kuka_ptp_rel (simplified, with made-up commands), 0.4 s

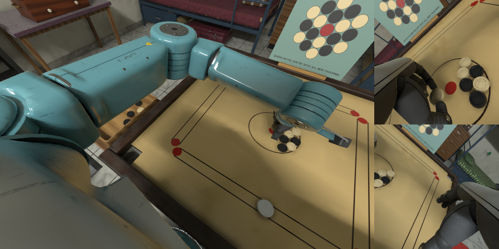R joints 86 50 -46 132 -123 105 -117, 526 -212 870, 0 0 -100, 100 0 0, 96, tips 15 -12 123, 21 106 124, 4 106 125. L joints 105 14 -94 97 48 -91 100, 604 27 750, 0 0 -100, -97 -26 0, 15, tips 17 -25 106, 18 -67 107, 6 -44 67. Torso joints 104. Camera 222 49 1142, 44 40 -81, 67 -74 0

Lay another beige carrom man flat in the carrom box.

R: PTP_REL {A1 -0.23, A2 0.12, A3 -0.05, A4 0.00, A5 -0.12, A6 -0.22, A7 -0.05}
L: PTP_REL {A1 2.04, A2 16.87, A3 -0.21, A4 15.30, A5 0.50, A6 1.83, A7 -2.64}
L: GRIP(12.2)
SET_torso({t1 0.9})
